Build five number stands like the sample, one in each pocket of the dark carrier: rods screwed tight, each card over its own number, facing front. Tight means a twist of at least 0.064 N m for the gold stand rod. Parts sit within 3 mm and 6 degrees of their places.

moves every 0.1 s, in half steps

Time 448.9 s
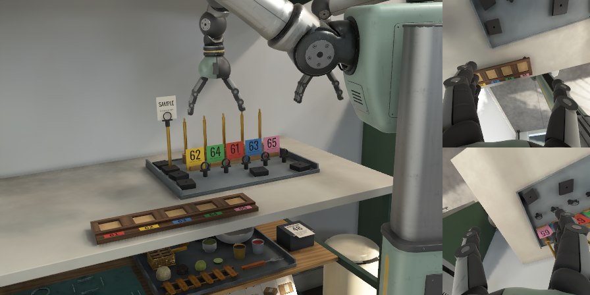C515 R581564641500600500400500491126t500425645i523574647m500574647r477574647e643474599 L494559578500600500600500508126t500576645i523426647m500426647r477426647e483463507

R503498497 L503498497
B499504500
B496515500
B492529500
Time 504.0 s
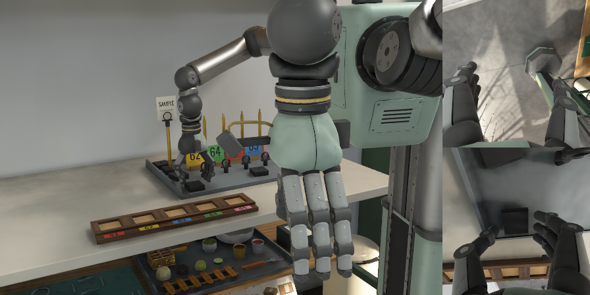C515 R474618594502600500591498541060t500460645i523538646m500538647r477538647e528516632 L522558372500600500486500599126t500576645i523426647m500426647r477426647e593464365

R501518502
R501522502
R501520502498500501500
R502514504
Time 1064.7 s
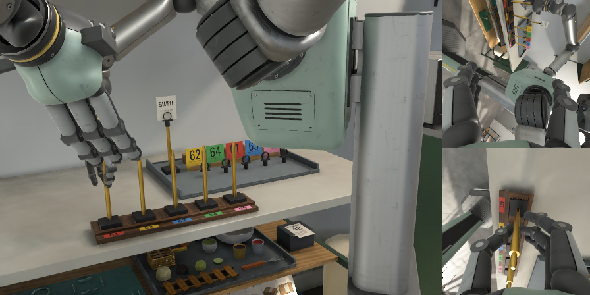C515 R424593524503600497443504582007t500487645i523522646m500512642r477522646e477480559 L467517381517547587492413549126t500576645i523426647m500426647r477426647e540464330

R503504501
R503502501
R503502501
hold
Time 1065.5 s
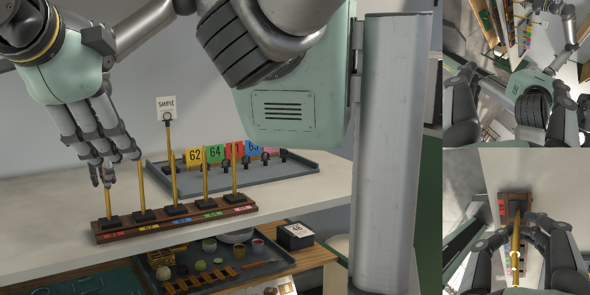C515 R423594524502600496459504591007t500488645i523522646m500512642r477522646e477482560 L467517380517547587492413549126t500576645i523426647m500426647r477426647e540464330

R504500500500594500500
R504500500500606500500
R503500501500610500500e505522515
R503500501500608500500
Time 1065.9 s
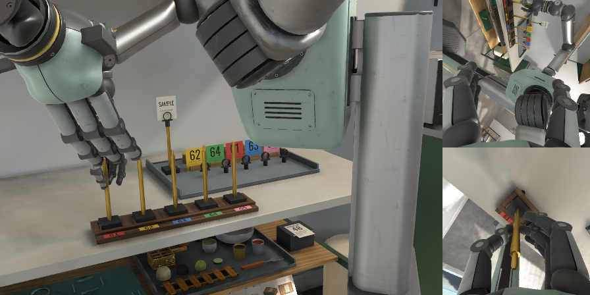C515 R424594524499600496537504593007t500488645i523522646m500512642r477522646e479487565 L467517381517547587492413549126t500576645i523426647m500426647r477426647e540463330

R503500501500608500500
R504500500500608500500
R503498501500610500500
R503500501500610500500
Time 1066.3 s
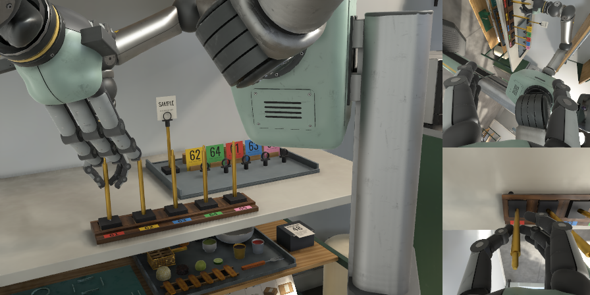C515 R424594524496600498593504538007t500488645i523522646m500512642r477522646e480493567 L467517381517547587492413549126t500576645i523426647m500426647r477426647e540463330

R503500501500610500500e497520499
R503498501500610500500e495504493
R503498501500610500500e490496487
R503500501500610500500e488488483
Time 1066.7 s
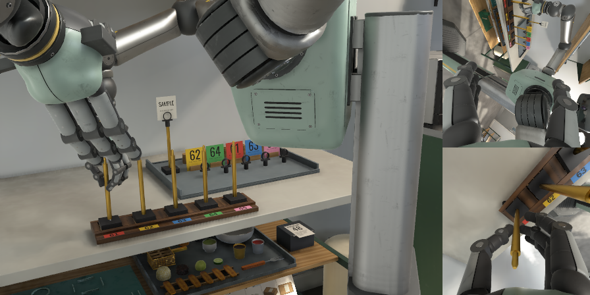C515 R424594524496600501591504458007t500488645i523522646m500512642r477522646e479495567 L467517380517547587492413549126t500576645i523426647m500426647r477426647e540463330

R503500501500610500500
R503498501500610500500e491494484
R503500501500608500500e487490481
R503498501500612500500e488490483
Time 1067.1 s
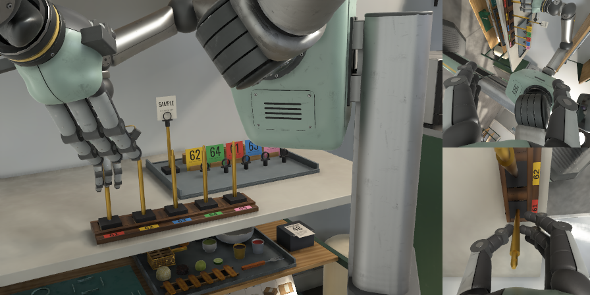C515 R424594524498600504531504405007t500488645i523522646m500512642r477522646e477493564 L467517380517547587492413549126t500576645i523426647m500426647r477426647e540464330

R503500501500612500500e493498490
R503500501500610500500e493500490
R504498500500610500500e495502493
R505500502500610500500e495498493
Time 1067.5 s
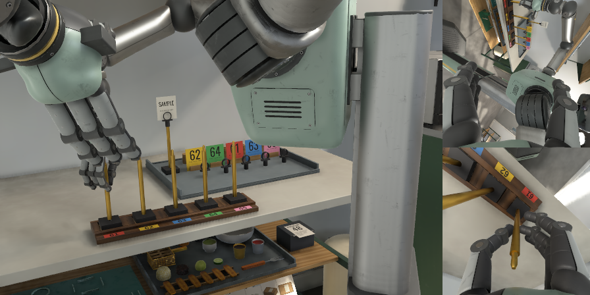C515 R424594524502600504451505413007t500488645i523522646m500512642r477522646e476492562 L467517381517547587492413549126t500576645i523426647m500426647r477426647e540463330

R503500503500610500500e499502498
R503500503500608500500e500500500
R503500503500610500500
R503500501500610500500e502502504
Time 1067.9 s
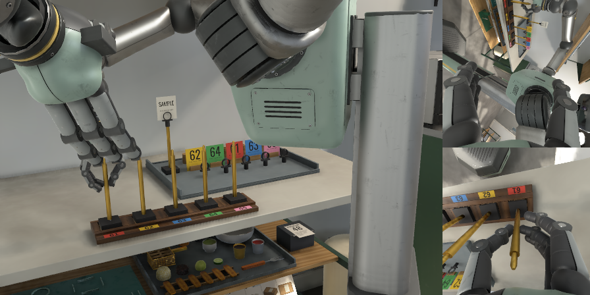C515 R424594524505600502403505475007t500488645i523522646m500512642r477522646e476493562 L467517380517547587492413549126t500576645i523426647m500426647r477426647e540463330

R503500501500608500500
R504500500501592502500e507510510
R505500502501572502500
R503498503500550500500
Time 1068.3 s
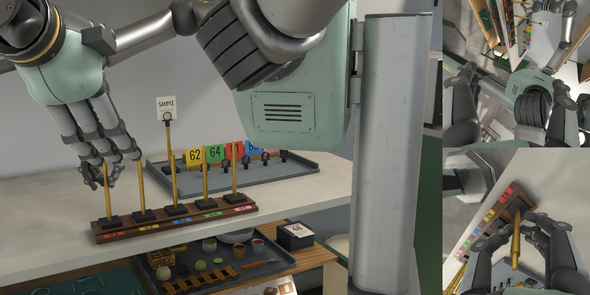C515 R424594524504600499407504537007t500488645i523522646m500512642r477522646e477495564 L467517381517547587492413549126t500576645i523426647m500426647r477426647e540464330

R503498501498530501500
R503500501498514501500
R503500501500504500500
hold
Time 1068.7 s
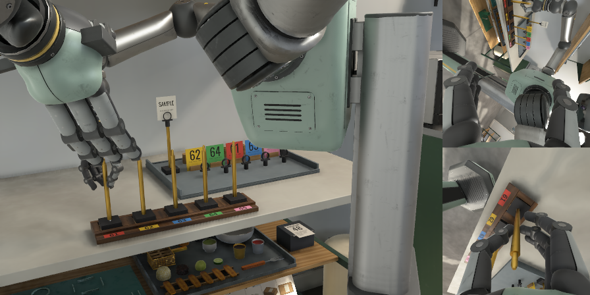C515 R424594524504600498411505546007t500488645i523522646m500512642r477522646e477496565 L467517381517547587492413549126t500576645i523426647m500426647r477426647e540464330

hold
Rt500491500m500505499
Rt500493499
Rt500494498
Rt500494499m500505499
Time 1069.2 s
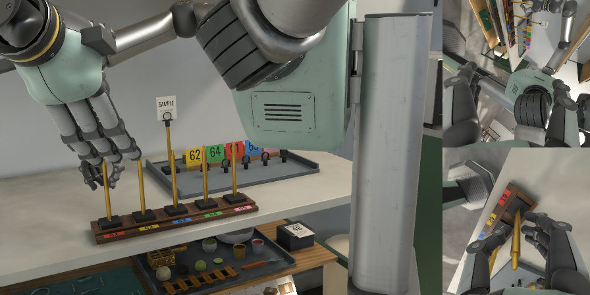C515 R424595524504600499411505545016t500482644i523522646m500516641r477522646e477496564 L467517381517547587492413549126t500576645i523426647m500426647r477426647e540464330

Rt500497501m500508503
Rt500499501m500504502
Rm500500502
Rt500501501m500499502
hold
Rm500501502
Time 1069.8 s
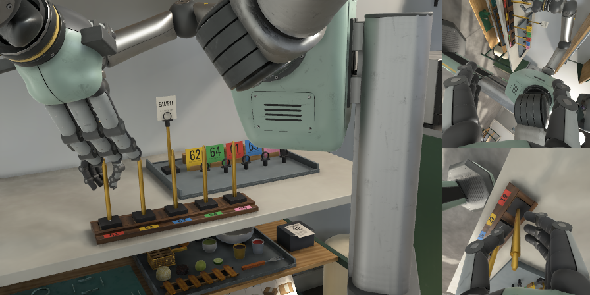C515 R424595524504600499411504545024t500480645i523522646m500522646r477522646e477496564 L467517381517547587492413549126t500576645i523426647m500426647r477426647e540464330

Rm500502502
hold
R503498501500498500500
R503498501501484502500
R504498498502466504500
R504500498500434504500e498480495
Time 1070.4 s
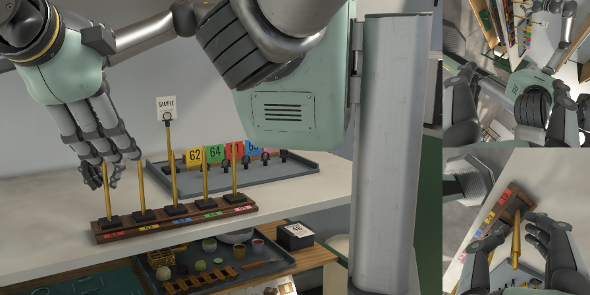C515 R424594523503600500406503534025t500480645i523522646m500523647r477522646e477495564 L467517381517547587492413549126t500576645i523426647m500426647r477426647e540464330

R503500501500406504500
R502498504500394504500
R503498503499392503500e499476494
R502496504499392503500
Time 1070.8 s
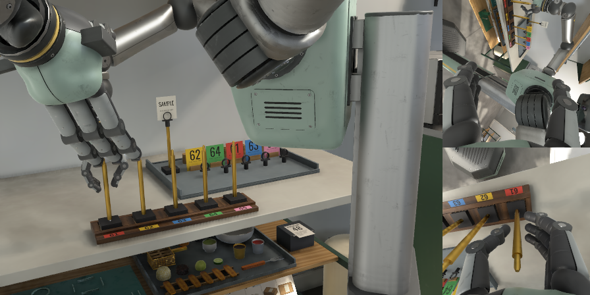C515 R424595524500600501408501460025t500480645i523522646m500523647r477522646e477490563 L467517381517547587492413549126t500576645i523426647m500426647r477426647e540463330

R501498502499392503500
R503500501500390500500e495472485
R503500501500390500500
R501498502500392500500
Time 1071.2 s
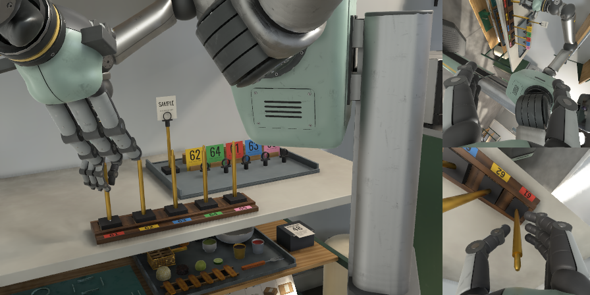C515 R424595524499600500466500406025t500480645i523522646m500523647r477522646e476484561 L467517381517547587492413549126t500576645i523426647m500426647r477426647e540463330

R502498504500392500500e499492492
R502498504500392500500e500506500
R501498502500392500500
R501498502500392500500e497500497
